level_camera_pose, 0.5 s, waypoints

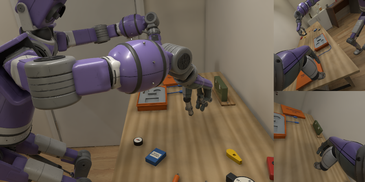R 145 366 635, 0 100 0, 78 0 63, 28, tips 15 25 124, 24 68 125, 6 68 126, -10 40 66. L 51 360 1141, 0 100 0, -5 0 100, 22, tips 16 -21 125, 15 -72 126, 7 -43 74, -10 -40 66. Base. Camera 451, -5 41 91, 99 11 0
R536591409500600500578500563028t500500500i500500500m500500500r500500500 L513590535500600500495500600022t500500500i500500500m500500500r500500500 B500500500

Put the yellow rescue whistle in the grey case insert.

R552597376500600500595500530029 Li500501500
